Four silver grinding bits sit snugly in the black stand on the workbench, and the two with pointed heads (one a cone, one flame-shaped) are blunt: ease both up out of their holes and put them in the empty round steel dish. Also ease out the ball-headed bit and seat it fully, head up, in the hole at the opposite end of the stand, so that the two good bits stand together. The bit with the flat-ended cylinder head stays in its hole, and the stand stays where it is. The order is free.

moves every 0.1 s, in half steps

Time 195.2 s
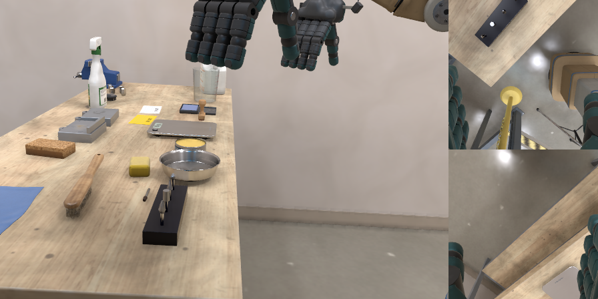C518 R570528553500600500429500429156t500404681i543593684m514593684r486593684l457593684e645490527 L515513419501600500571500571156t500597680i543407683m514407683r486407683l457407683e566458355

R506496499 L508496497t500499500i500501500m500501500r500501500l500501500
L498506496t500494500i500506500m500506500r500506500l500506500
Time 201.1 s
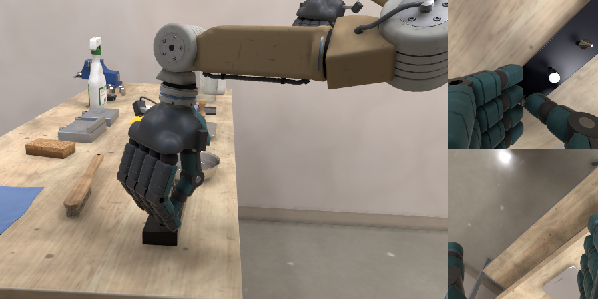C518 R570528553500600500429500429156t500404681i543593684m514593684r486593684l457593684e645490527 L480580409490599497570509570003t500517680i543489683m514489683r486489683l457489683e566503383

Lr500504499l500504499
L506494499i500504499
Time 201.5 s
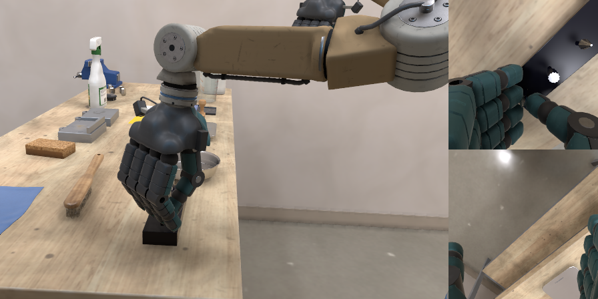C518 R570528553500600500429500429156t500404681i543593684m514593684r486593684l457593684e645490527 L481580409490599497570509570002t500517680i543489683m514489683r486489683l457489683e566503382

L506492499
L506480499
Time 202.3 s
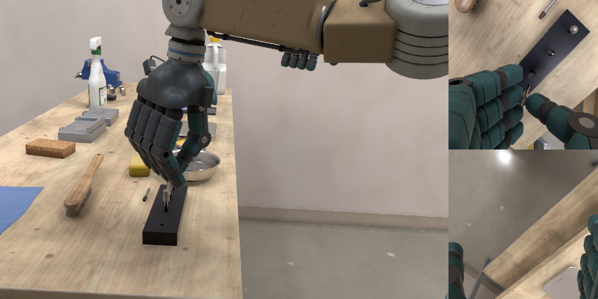C518 R570528553500600500429500429156t500404681i543593684m514593684r486593684l457593684e645490528 L482561419487599502575508565002t500517680i543489683m514489683r486489683l457489683e565499378

L515444589513518505500
L518458599513520505500
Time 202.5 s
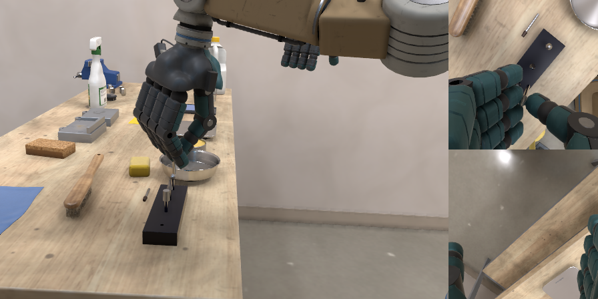C518 R570528553500600500429500429156t500404681i543593684m514593684r486593684l457593684e645490528 L483556429486599507579507560002t500517680i543489683m514489683r486489683l457489683e564498379

L518466603513520505500
L518476603515520505500
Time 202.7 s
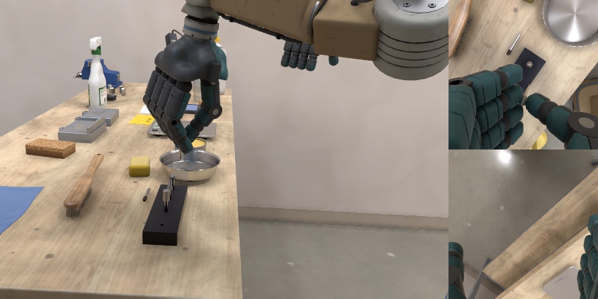C518 R570528553500600500429500429156t500404681i543593684m514593684r486593684l457593684e645490527 L485554440485598513584506554002t500517680i543489683m514489683r486489683l457489683e564500383

L516484603515520505500
L516494603515520505500
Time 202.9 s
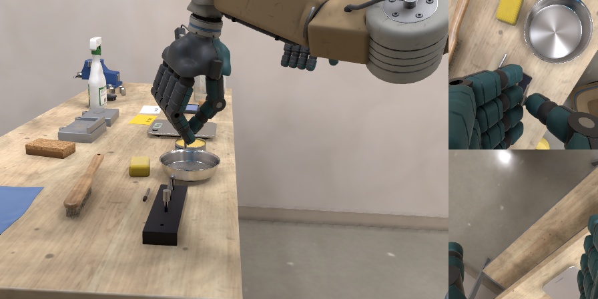C518 R570528553500600500429500429156t500404681i543593684m514593684r486593684l457593684e645490527 L486553452484597519588505548002t500517680i543489683m514489683r486489683l457489683e563502388

L516500603515520505500
L516508601513518507500
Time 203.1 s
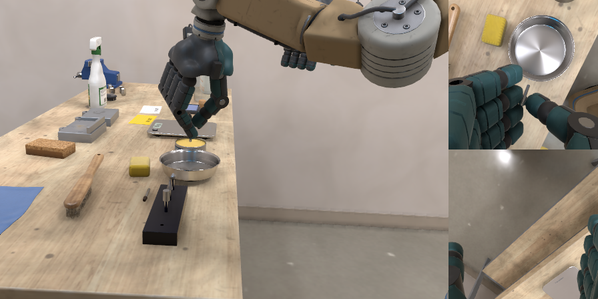C518 R570528553500600500429500429156t500404681i543593684m514593684r486593684l457593684e645490527 L487554463484596525591504542002t500517680i543489683m514489683r486489683l457489683e563505395

L516518601513518507500
L516534597513518505500
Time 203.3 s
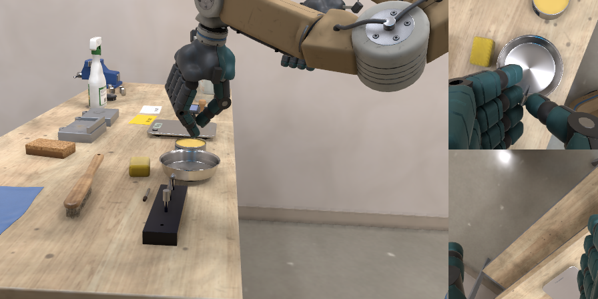C518 R570528553500600500429500429156t500404681i543593684m514593684r486593684l457593684e645490527 L489557474484594530593504535002t500517680i543489683m514489683r486489683l457489683e564507401

L515546587513516505500
L512556565511512505500
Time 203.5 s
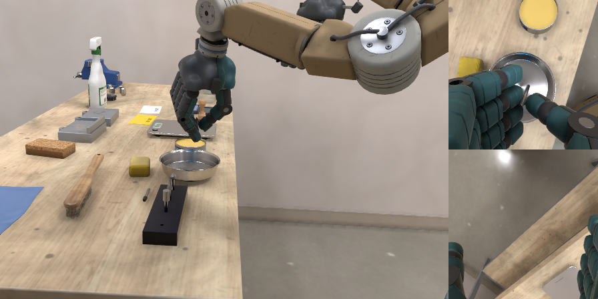C518 R570528553500600500429500429156t500404681i543593684m514593684r486593684l457593684e645490527 L490563483485593535595504530002t500517680i543489683m514489683r486489683l457489683e566510408

L508556541507510505500
L506534518504506504500
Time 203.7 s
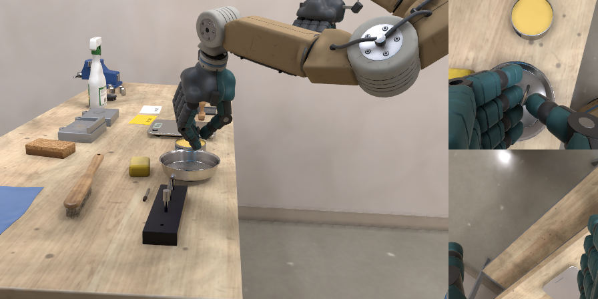C518 R570528553500600500429500429156t500404681i543593684m514593684r486593684l457593684e645490527 L490569487485592537596505527002t500517680i543489683m514489683r486489683l457489683e567512412

L506508503
hold
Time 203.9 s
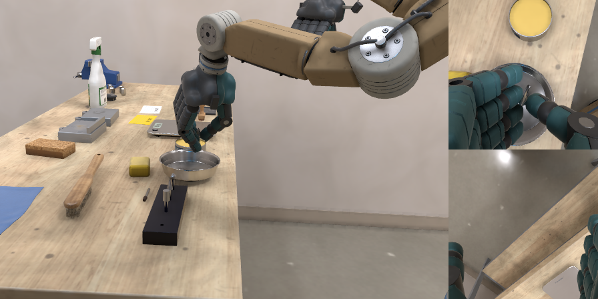C518 R570528553500600500429500429156t500404681i543593684m514593684r486593684l457593684e645490527 L490569488485591538596505526002t500517680i543489683m514489683r486489683l457489683e568513413

hold
R506498499 L502518498
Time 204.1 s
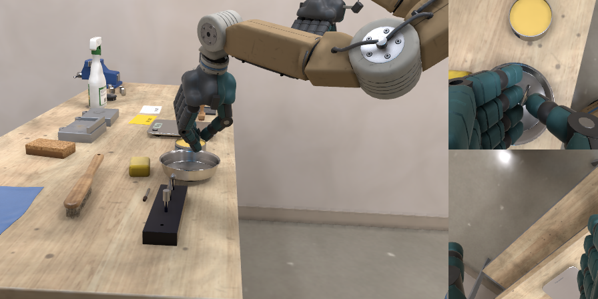C518 R570528553500600500429500429156t500404681i543593684m514593684r486593684l457593684e645490527 L490569487485591538596505527002t500517680i543489683m514489683r486489683l457489683e568513412

L502540500
L504544502
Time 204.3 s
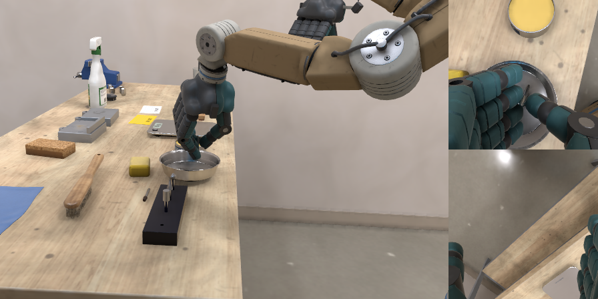C518 R570528553500600500429500429156t500404681i543593684m514593684r486593684l457593684e645490527 L490575487485591538596505527002t500517680i543489683m514489683r486489683l457489683e569513414

L506528501
L506512497
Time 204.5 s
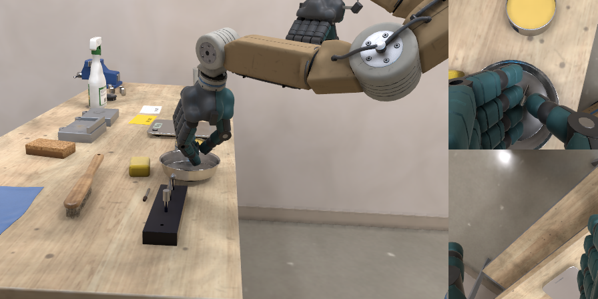C518 R570528553500600500429500429156t500404681i543593684m514593684r486593684l457593684e645490527 L490578488485591538596505527002t500517680i543489683m514489683r486489683l457489683e569514415

hold
hold
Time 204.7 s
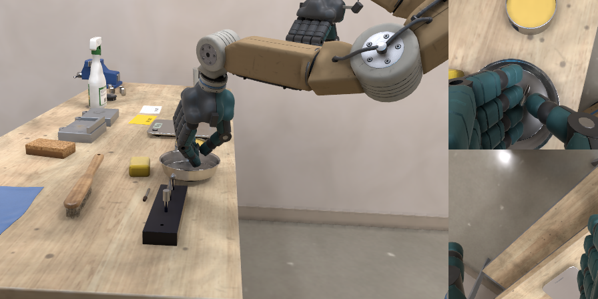C518 R570528553500600500429500429156t500404681i543593684m514593684r486593684l457593684e645490527 L490579487485591538596505527002t500517680i543489683m514489683r486489683l457489683e570514415

hold
Lt500493498i500503499r500503499l500503499
Lt500498500i500501500m500501500r500501500l500501500
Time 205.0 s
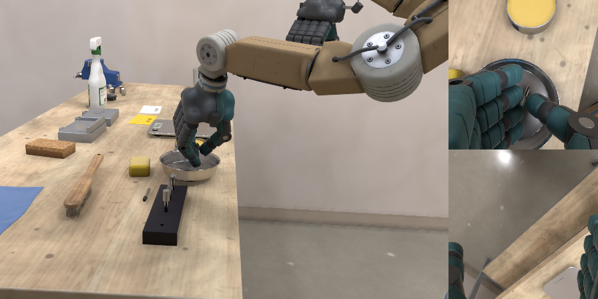C518 R570528553500600500429500429156t500404681i543593684m514593684r486593684l457593684e645490527 L490579487485591538596505527002t500517680i543489683m514489683r486489683l457489683e570514415

Lt500501500i500499500m500499500r500499500l500499500
Lt500501500i500499500m500499500r500499500l500499500
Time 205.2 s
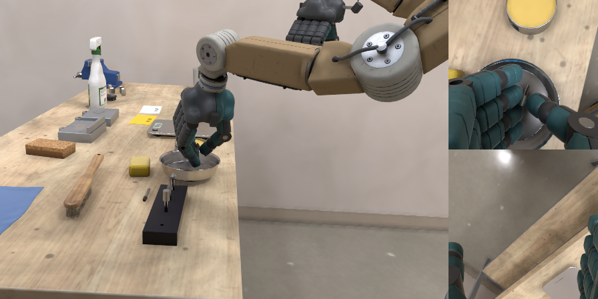C518 R570528553500600500429500429156t500404681i543593684m514593684r486593684l457593684e645490527 L490579487485591538596505527003t500518680i543488684m514488684r486488684l457488684e570514415

Lt500502500i500498500m500498500r500498500l500498500
Lt500502500i500497500m500497500r500497500l500497500
